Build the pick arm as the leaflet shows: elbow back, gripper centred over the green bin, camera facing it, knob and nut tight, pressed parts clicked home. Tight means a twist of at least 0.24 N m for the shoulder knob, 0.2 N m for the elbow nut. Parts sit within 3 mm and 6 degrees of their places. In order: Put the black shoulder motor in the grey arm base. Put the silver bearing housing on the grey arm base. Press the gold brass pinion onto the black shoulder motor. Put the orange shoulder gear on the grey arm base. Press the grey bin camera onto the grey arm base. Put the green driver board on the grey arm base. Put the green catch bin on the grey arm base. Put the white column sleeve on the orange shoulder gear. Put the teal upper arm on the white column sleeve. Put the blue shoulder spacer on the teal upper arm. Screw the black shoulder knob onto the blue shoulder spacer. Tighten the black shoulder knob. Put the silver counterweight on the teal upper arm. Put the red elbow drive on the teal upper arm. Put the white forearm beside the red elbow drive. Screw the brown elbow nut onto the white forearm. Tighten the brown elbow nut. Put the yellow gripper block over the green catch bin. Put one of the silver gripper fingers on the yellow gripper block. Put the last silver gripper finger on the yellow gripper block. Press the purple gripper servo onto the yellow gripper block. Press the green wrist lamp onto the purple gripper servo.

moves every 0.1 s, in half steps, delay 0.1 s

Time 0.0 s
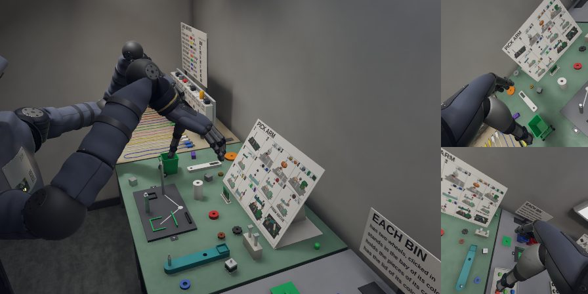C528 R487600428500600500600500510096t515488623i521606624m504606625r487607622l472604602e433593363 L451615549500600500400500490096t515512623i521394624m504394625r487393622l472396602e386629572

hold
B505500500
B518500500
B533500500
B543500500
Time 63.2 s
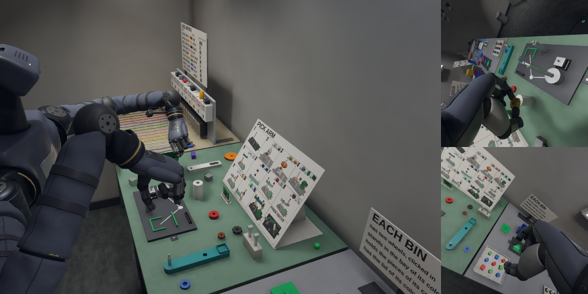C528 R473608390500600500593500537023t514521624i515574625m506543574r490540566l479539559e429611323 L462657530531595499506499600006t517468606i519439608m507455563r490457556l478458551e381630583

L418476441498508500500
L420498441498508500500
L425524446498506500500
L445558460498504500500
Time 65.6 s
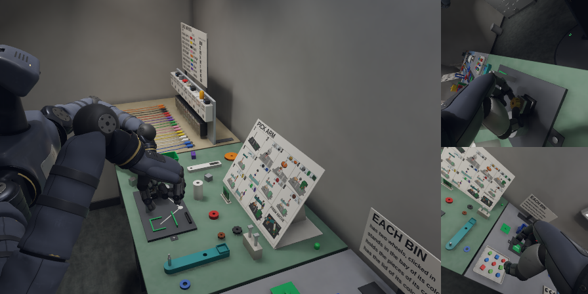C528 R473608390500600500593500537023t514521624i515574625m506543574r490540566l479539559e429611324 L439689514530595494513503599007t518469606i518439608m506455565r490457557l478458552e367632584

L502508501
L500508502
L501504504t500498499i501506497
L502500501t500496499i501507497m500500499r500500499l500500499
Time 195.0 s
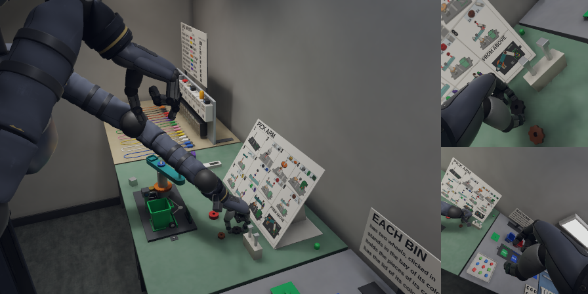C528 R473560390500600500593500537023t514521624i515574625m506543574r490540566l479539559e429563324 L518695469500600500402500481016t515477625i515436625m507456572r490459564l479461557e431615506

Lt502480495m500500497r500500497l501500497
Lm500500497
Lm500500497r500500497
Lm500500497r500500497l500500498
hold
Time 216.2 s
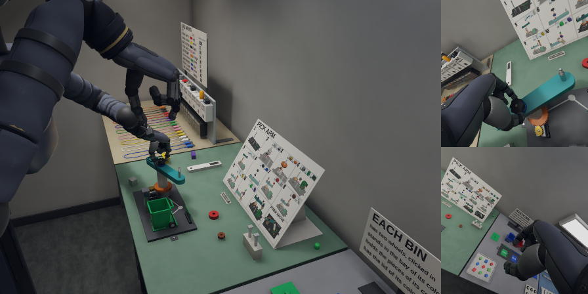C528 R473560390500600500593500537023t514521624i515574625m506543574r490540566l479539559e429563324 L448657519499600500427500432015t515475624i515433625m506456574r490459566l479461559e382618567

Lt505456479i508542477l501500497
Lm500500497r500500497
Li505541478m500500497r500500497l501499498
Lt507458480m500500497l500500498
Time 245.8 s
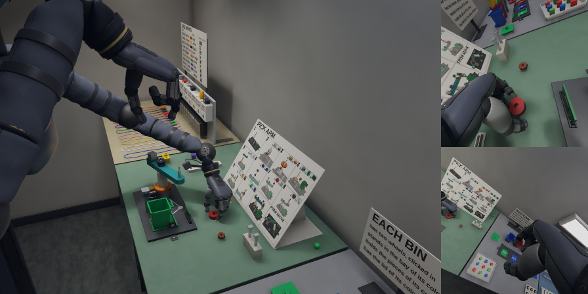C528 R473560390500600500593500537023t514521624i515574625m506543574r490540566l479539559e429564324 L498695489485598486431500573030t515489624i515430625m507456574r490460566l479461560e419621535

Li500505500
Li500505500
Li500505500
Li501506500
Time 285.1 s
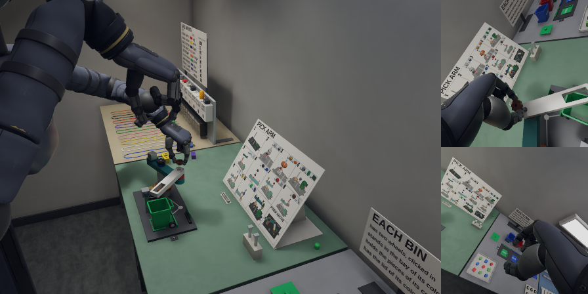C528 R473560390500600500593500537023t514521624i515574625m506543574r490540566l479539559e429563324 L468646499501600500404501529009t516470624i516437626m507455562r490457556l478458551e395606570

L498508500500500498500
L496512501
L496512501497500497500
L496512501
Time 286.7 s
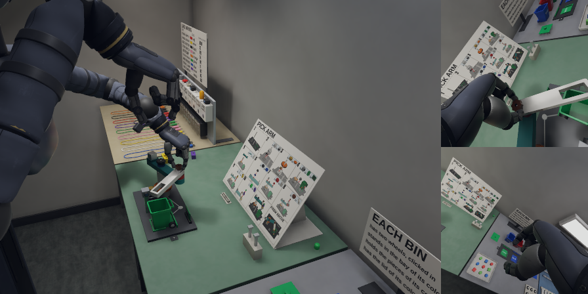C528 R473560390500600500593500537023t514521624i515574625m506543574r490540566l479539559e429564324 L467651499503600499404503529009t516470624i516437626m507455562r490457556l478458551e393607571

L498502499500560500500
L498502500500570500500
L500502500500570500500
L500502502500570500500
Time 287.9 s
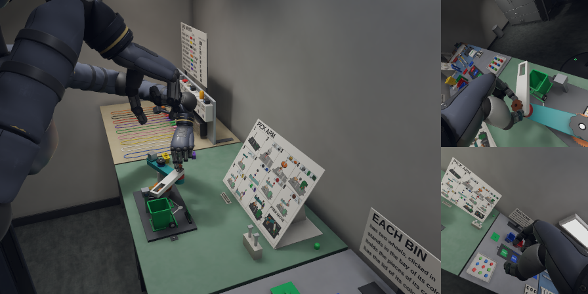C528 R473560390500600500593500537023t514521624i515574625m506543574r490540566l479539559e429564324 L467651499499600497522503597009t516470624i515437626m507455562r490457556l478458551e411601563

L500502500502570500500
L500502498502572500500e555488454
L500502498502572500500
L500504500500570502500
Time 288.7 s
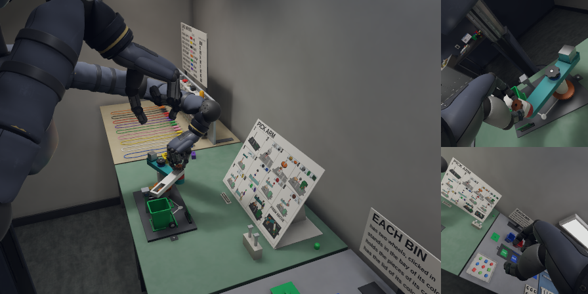C528 R473560390500600500593500537023t514521624i515574625m506543574r490540566l479539559e429564324 L467651499497600499596503527009t517470624i516437626m507455562r490457556l478458551e431592544

Lt498484495
hold
hold
Lt500488496i502512496
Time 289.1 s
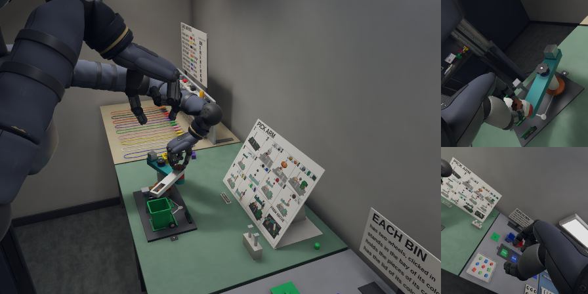C528 R473560390500600500593500537023t514521624i515574625m506543574r490540566l479539559e429564324 L467651499496600499599504515009t516470624i516437626m507455562r490457556l478458551e432591543

Lt501496499i501504499
Lt501501500i500499500
Lt501502500i500498500
Lt500503500i499497500
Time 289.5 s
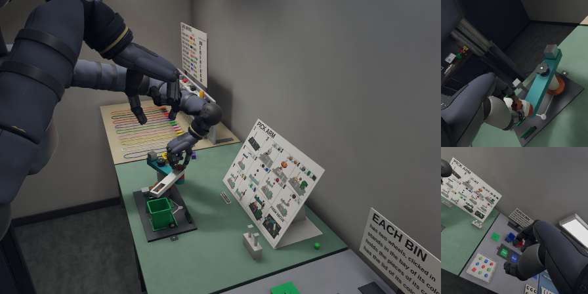C528 R473560390500600500593500537023t514521624i515574625m506543574r490540566l479539559e429564324 L467651499497600500599504515011t517471624i516435626m507455562r490457556l478458551e432591543

Lt500504500i500496500
Lt499505500i500495500m500501505r500502503l501502502
L500500500t499503501m500502507r500501503l501503503
Lm500501508r500502506l501502506
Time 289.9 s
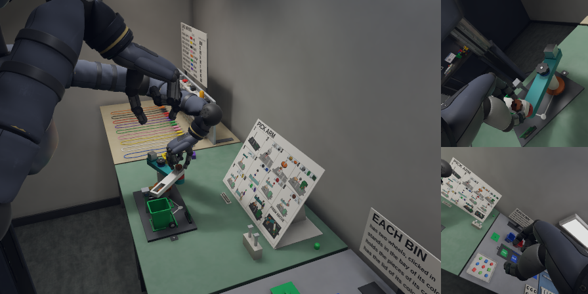C528 R473560390500600500593500537023t514521624i515574625m506543574r490540566l479539559e429564324 L467652499497600500599503515018t517476624i516430626m507456565r490458557l478459552e432591543

Lt499500500m500500506r500501504
L500500500502494500500i499500500m500500505l500500503
L500500500501456498500m500500502r500500502l500500502e484500526
L500500502500416498500m500500502r500500502l500500502
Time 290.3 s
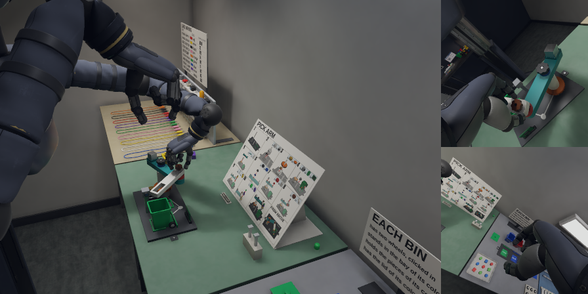C528 R473560390500600500593500537023t514521624i515574625m506543574r490540566l479539559e429564324 L467652498497600500598503521018t516476624i515429626m507457573r490459562l478461557e431592546

L499500504500398498500r500500502
L499500504500396498500r500500502e437510573
L499498502500396500500r500500502l501500501
L500498500500394500500
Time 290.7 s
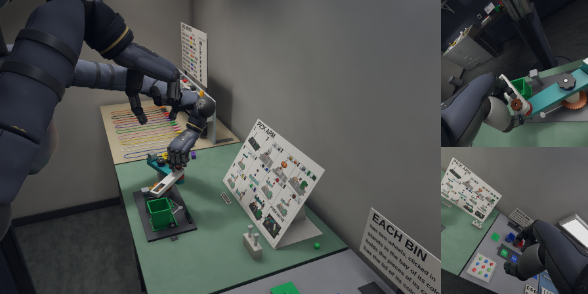C528 R473560390500600500593500537023t514521624i515574625m506543574r490540566l479539559e429564324 L467652499499600500557501582019t515477624i515429626m507457574r490459565l478461559e418594560

L500498500500394498500e425494563
L500496500500396498500
L498498500498406499500r500501500
L498500499498416499500
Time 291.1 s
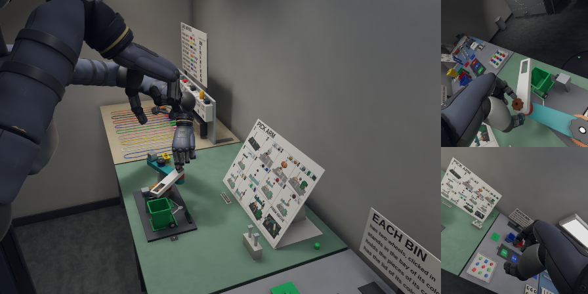C528 R473560390500600500593500537023t514521624i515574625m506543574r490540566l479539559e429564324 L467651499499600500483500598019t515477624i515429626m507457574r490459566l479461560e403592572

L500500498500422500500
L500500498500424500500e467520510
L500500498500422500500e467554498
L500500498500416500500e471578482
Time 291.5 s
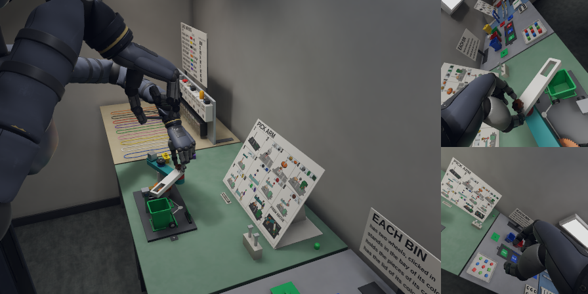C528 R473560390500600500593500537023t514521624i515574625m506543574r490540566l479539559e429564324 L467652499499600500431500572019t515477624i515429626m507457574r490460566l479461560e396596574

L502498500502408500500
L502498501502400500500
L502498500500396500500
L502500500500418500500
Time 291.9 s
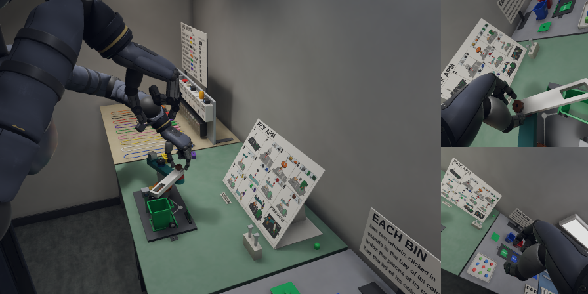C528 R473559390500600500593500537023t514521624i515574625m506543574r490540566l479539559e429564324 L467651499500600499400500510019t515477624i515429626m507457574r490460566l479461560e397610567

L500500500502460501500
hold
hold
L500500500500500500500
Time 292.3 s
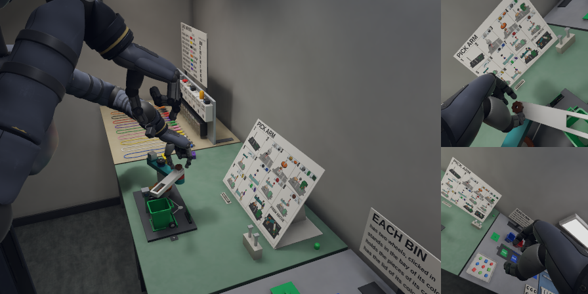C528 R473560390500600500593500537023t514521624i515574625m506543574r490540566l479539559e429564324 L468651499500600499402500482019t515477624i515429626m507457574r490460566l479461560e400613563

hold
hold
hold
L496498499502498500500
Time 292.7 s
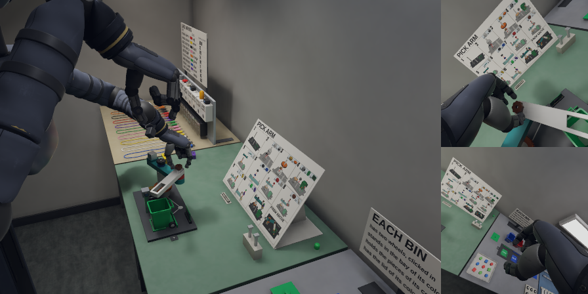C528 R473560390500600500593500537023t514521624i515574625m506543574r490540566l479539559e429564324 L468651499500600499402500482019t515477624i515429626m507457574r490460566l479461560e400614563

L492498500
hold
hold
hold
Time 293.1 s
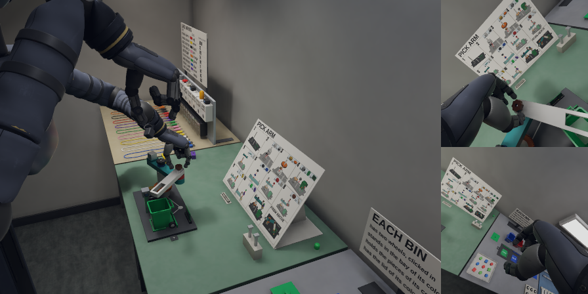C528 R473560390500600500593500537023t514521624i515574625m506543574r490540566l479539559e429564324 L467651499500600500402500481019t515477624i515429626m507457574r490460566l479461560e400614563

Lt499496500i500507500
hold
Lt500496500i501507499
Lt500496500i500504499
Lt500496500i500502499
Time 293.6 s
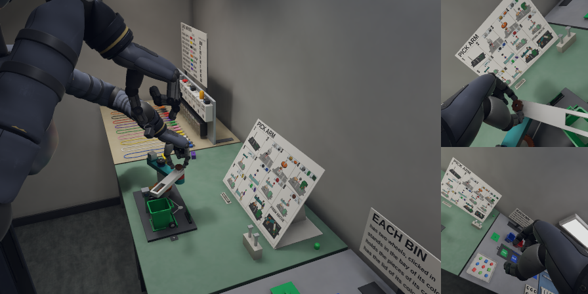C528 R473560390500600500593500537023t514521624i515574625m506543574r490540566l479539559e429564324 L467651499500600500402500481011t515472624i515435625m507457574r490460566l479461560e400614563

Lt500501500i500501500
Lt501488497i502514496m500500499r500499499l500500499
Lt503476491i505526490m500500497r500500497l500500497
L500500500500520500500t504470488i506531486
L500498498500554502500t503473489i504528487m500500497r500500497
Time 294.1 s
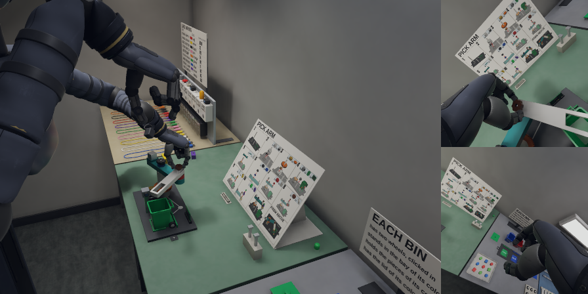C528 R473560390500600500593500537023t514521624i515574625m506543574r490540566l479539559e429564324 L467651499500600500401500483008t514470624i518437625m507457572r490460564l479461558e399613564

L500498498500578500500t505473489m500500497r500500497l501499497
L500500500500586500500t504474490i503526489m500500497
L500500500500588500500t504476491i503524490m500500497r500500497
L500500498498588500500t504478492i501523491m500500497r500499497l500500498
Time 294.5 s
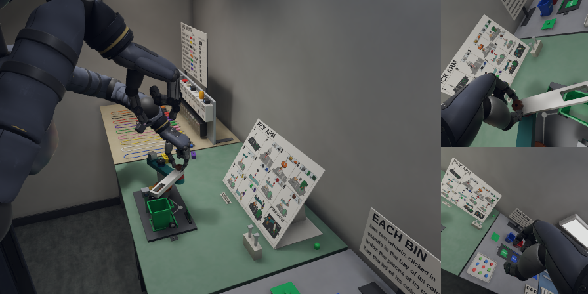C528 R473560390500600500593500537023t514521624i515574625m506543574r490540566l479539559e429564324 L467651499499600502408499539007t513469624i521438625m507456568r490460561l479460555e394604572

L500500498498586500500t507478492i498524490m500500497l500500498
L500500500498584500500t507478493i503522492m500500497r500499497l500500498
L500500500498584500500t504481494i502519493m500500497l500499498
L500500500500586500500t501482494i503518494m500499498r500499498
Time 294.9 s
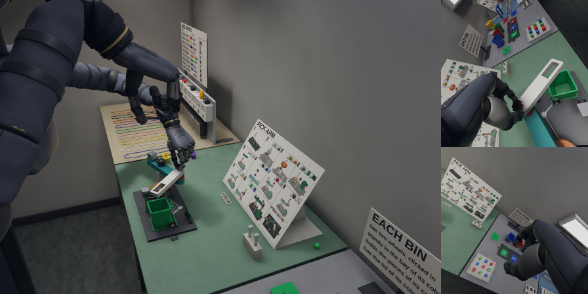C528 R473560390500600500593500537023t514521624i515574625m506543574r490540566l479539559e429564324 L467651499500600501450499587008t517470624i517437625m507456565r490459557l479460552e399599572

L500500498500588500500t501484495i501517494
L500498498500588500500t500485496i503516495m500499499r499498499l500499499
L500498500500588500500t499485496
L500500500500588500500
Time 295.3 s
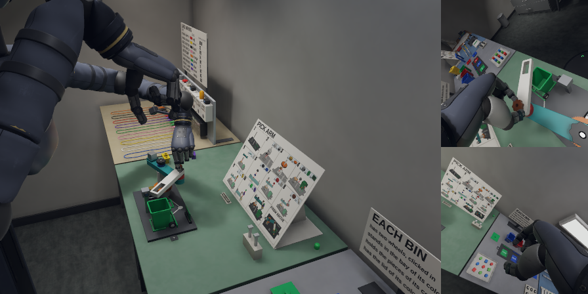C528 R473560390500600500593500537023t514521624i515574625m506543574r490540566l479539559e429564324 L467651499501600501514499599009t518471624i515437625m507455563r490458556l478459551e410600564

L500500500500586500500i502516495
L500500500500586500500t499486496i502515495e562484448
L500500500502588500500
L500500498502588500500t498487496i502514495
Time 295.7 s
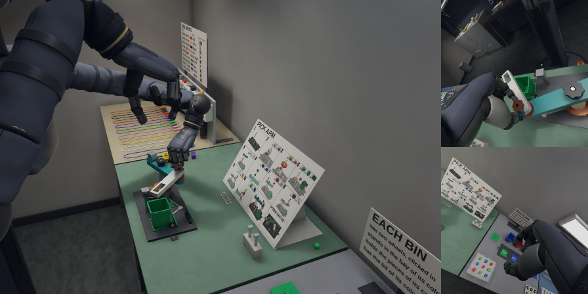C528 R473560390500600500593500537023t514521624i515574625m506543574r490540566l479539559e429564324 L467651499501600499572500570009t518470624i515437625m507455562r490457556l478458551e423598553

L500500498502586500500e551464453
L500502498502586500500e551440457
L500500500502572500500t499483495i503516495e541442466
L500500500502536500500t498481494i503519494
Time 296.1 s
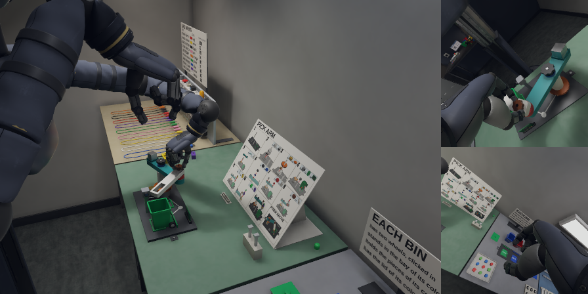C528 R473560390500600500593500537023t514521624i515574625m506543574r490540566l479539559e429564324 L467651498500600499599500513009t517471624i515437625m507455563r490457556l478458551e433588544

L500500500500510500500t499480493i504520493
Lt498481494i503520493
Lt499482494i503519493
Lt500490498i501511497
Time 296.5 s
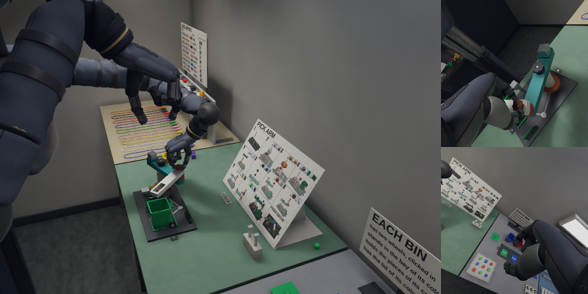C528 R473560390500600500593500537023t514521624i515574625m506543574r490540566l479539559e429564324 L467651499500600499600500503009t516470624i516437625m507455562r490457556l478458551e433587543

Lt501499500i501501500
Lt501501500i500499500
Lt501502500i500497500
Lt500503500i500497500
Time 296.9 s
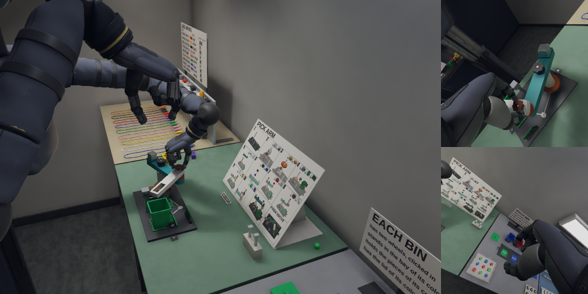C528 R473560390500600500593500537023t514521624i515574625m506543574r490540566l479539559e429564324 L467651498500600499600500503013t517473624i516434626m507455562r490457556l478458551e433587544

Lt500505500i500495500m500501502r500501502l500501501
Lt499504500m500501506r500502504l500502504
L500500500t499502500m500500507r500501503l500501503
Lm500500506r500501506l501501505
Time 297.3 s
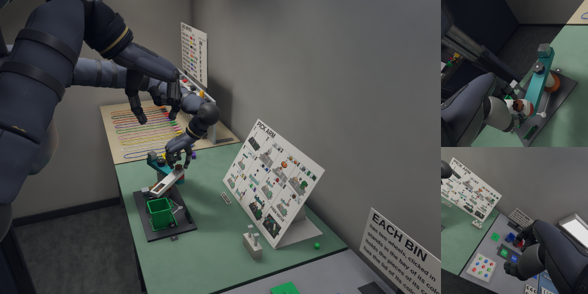C528 R473560390500600500593500537023t514521624i515574625m506543574r490540566l479539559e429564324 L467651498500600499600500503018t516477624i516430626m507456568r490459559l478460554e433587543

Lt499500500m499500506
L500498500502480500500r500500504
L500494500502440500500i499500500r500500502l500500502
L499494502500408500500m500500502r500500502e462506554
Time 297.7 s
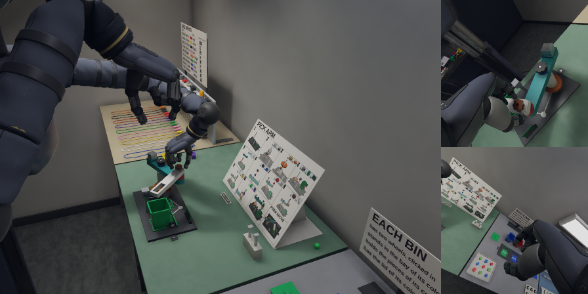C528 R474560390500600500593500537023t514521624i515574625m506543574r490540566l479539559e429564324 L467650498501600500595499533018t515477624i515429626m506456573r490459564l478460558e431588546

L499498502498398500500l500500502
L499500502500396500500r500500502
L499500502500396500500r500501501e433502571
L500498500500396498500
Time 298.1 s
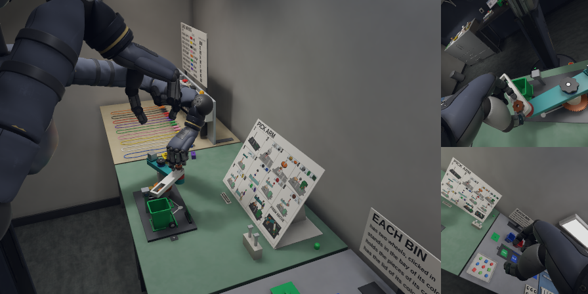C528 R473560390500600500593500537023t514521624i515574625m506543574r490540566l479539559e429564324 L467650499500600501553499585018t515477624i515429626m506457574r490459566l478460559e420589560

L500500500500396498500l501501501
L500500500498398499500e432490553
L500500502498406499500
L498500500500412500500
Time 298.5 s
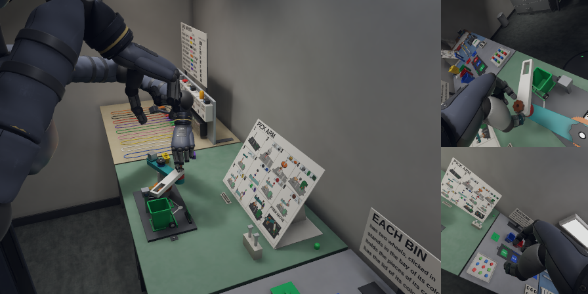C528 R473560390500600500593500537023t514521624i515574625m506543574r490540566l479539559e429564324 L467651499499600501472499596018t515477624i515429626m506457574r490460566l479461560e406587572

L498500499500418500500e460496524
L499498496498422499500e462526513
L497500497500422498500e464554502
L498500500500416500500e471574488
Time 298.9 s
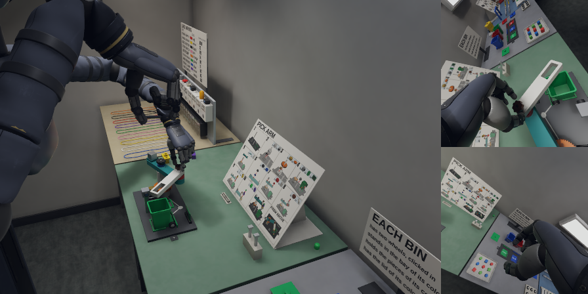C528 R473560390500600500593500537023t514521624i515574625m506543574r490540566l479539559e429564324 L467650498499600501428499569018t515477624i515429626m506457574r490460566l479461560e398592575

L500500502500410500500e482582476
L502504500500402500500
L502506500500404500500
L502504500501438498500
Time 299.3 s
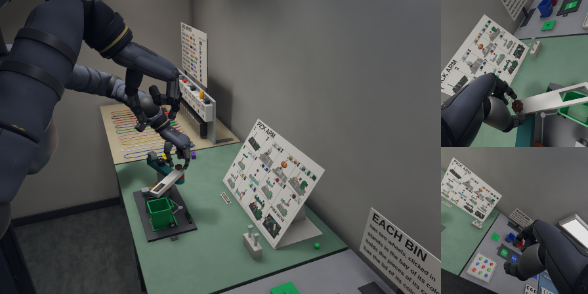C528 R473560390500600500593500537023t514521624i515574625m506543574r490540566l479539559e429564324 L467651499499600499400499506018t515477624i515429626m506457574r490460566l479461560e397608568

L500502498502478500500
L500502500
hold
Lt500496500i500506500
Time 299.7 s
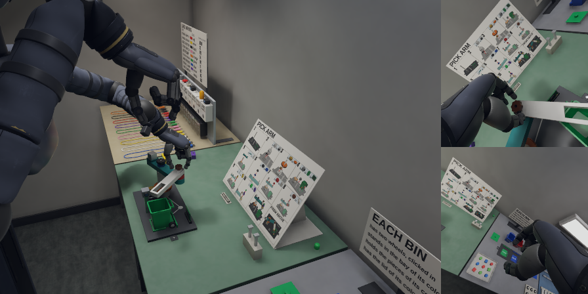C528 R473560390500600500593500537023t514521624i515574625m506543574r490540566l479539559e429564324 L467651499500600499400499496018t515477624i515429626m506457574r490460566l479461560e398609566

Lt499495500
Lt500495500i501507500
Lt500495500
Lt501495499i501507498l500500499
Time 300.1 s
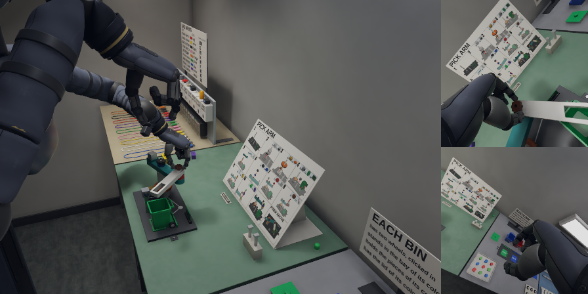C528 R473560390500600500593500537023t514521624i515574625m506543574r490540566l479539559e429564324 L467651499499600499400499496011t515472625i516435626m506457574r490460566l479461560e399609566

Lt501485495i502517494m500500497r500499498l500500498
L500500500500506500500t502477491i504524490r500500497l501500497
L498500499500538500500t502479493i504521492m500500497
L496500499500574500500t502478493i503522492m500500497r500500497l501499497
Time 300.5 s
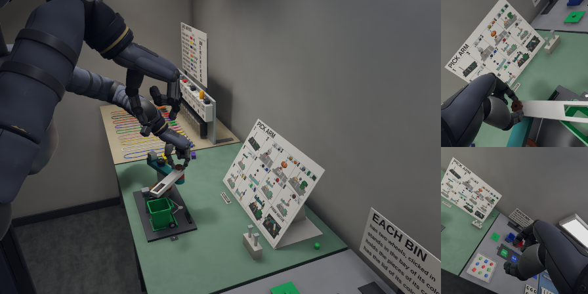C528 R474560390500600500593500537023t514521624i515574625m506543574r490540566l479539559e429564324 L467651499499600500400499509008t514471624i517438625m506456572r490460563l479461557e397608568

L496500499500588500500t503476491i502525490m500500497r500500497
L496502501500588500500t504476491m500500497l500500498
L496502501499586502500t504479493i503523491m500500497r500500497l500500498e510452516
L498500499499586502500t507482495i495519492m500500497l500500498
